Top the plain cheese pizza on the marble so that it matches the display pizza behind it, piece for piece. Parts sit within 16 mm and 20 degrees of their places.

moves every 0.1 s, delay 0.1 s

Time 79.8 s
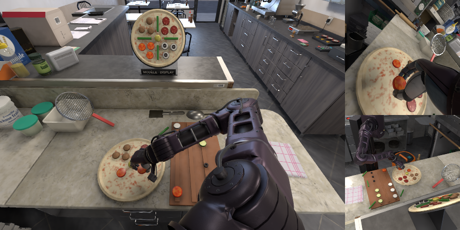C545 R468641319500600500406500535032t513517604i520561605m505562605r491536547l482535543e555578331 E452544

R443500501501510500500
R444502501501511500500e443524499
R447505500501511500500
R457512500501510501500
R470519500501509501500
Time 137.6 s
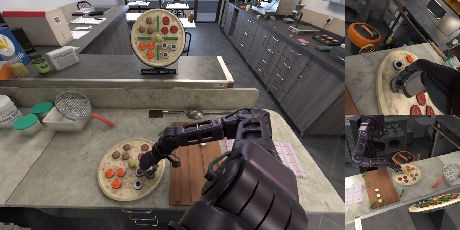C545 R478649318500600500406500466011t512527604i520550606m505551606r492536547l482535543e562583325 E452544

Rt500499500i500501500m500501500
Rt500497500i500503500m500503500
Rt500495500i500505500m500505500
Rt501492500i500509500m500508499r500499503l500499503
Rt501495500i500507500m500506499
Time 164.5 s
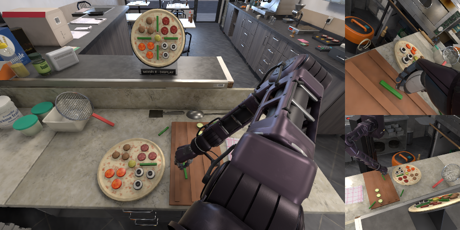C545 R512642323500600500401500489000t513533605i520544606m506544606r492534555l482533550e571544325 E452544

Rt501511496i499494498m499495497r500500498l501500498
Rt501513495i499493498m499494497
Rt501513495m499494497r500500497
R500500500t501510496i498495498m500496498r500500499
R502501500t500501499i499502500m500503500r500500501
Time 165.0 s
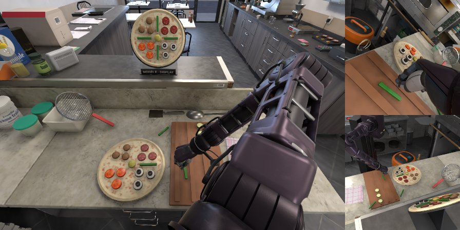C545 R511642322500600500401500489000t513537604i521542605m505541605r492534553l483533548e571543325 E452544

R505502500t500491500i500509500m500510500l500500501
R506504500500499500500t500488500i500512500m500512500r500500502
R505507501t500489501r500500502l500500502
R503511500m500505501
R502513499
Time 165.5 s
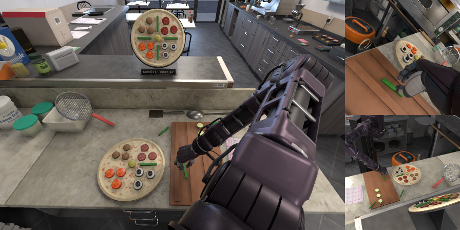C545 R514644323500600500401500488014t513526604i520553605m505553605r492534555l482533550e572544325 E452544

R500514499
R499512500
R499510500
R499506500
hold
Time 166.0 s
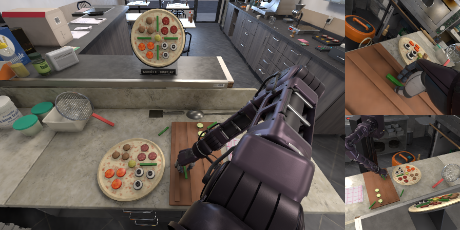C545 R514650323500600500401500488017t513525605i520554606m505554606r492534556l482533550e572550325 E452544

R500501499
hold
Rt500499500
Rt500505500i500494500m500495500
hold
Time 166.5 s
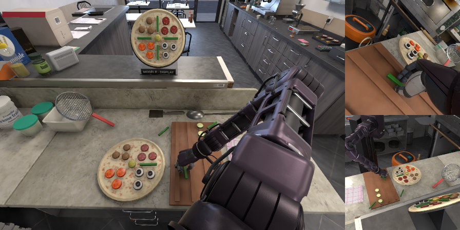C545 R514651323500600500401500488015t513526604i520554606m505554605r492534556l482533550e572551325 E452544

Ri500494500m500494500
Rt500505500i500494500m500494500
Rt500502499i500498499m500499499
Rt501507497i499496498m500498498r500500499l500500499
Rt501512495i498495497m500496497r500500497l500500498
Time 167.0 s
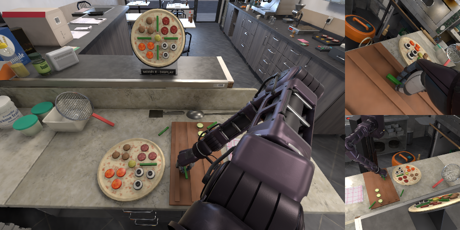C545 R514651323500600500401500488007t512528605i521548606m505549606r492534556l482533550e572551325 E452544

Rt502514495m500495497
Rt501512496i499494498l501500498
Rm499494498r500500498l501500498
R499494499r500500498
R499485499r500500498l500500498
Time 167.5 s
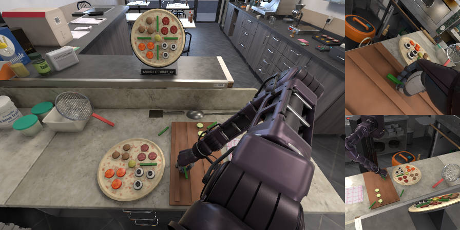C545 R514651323500600500401500488006t512530604i520548605m505549605r492534552l483533547e572551325 E452544

R495479499
R490480498r500500498l500500498
R489485497
R493492498499500500500
Rr500501498l500501499
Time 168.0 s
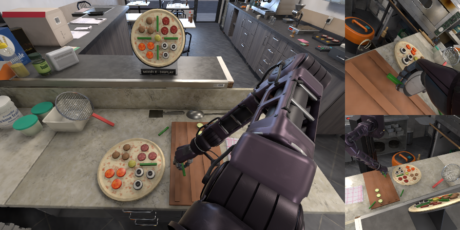C545 R511642322500600500401500488006t512530604i520548605m505549605r492534550l482533545e571544325 E452544

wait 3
Rr499501499l500501499
hold
hold
R491498498500501500500
R479496496500502500500e497509503
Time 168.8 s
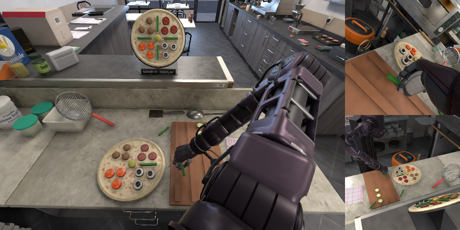C545 R511642322500600499401500488006t512530604i520548605m505549605r491535547l482535543e570543326 E452544

R464496493501503500500e497519505
R452496491501504500500
R447497490500505500500e512573488
R447498490500504500500
R444498488499502501500
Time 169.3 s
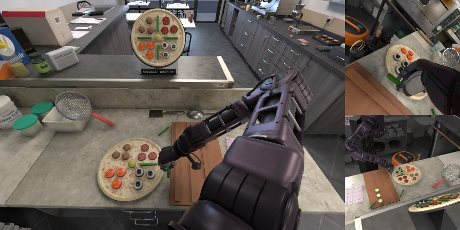C545 R494641320501600500400501495006t512530604i520548605m505549606r491535547l482535543e572559325 E452544

R443499488500503500500
R442501489500503500500
R443503489501503500500
R452509490501503500500
R466516492500504500500
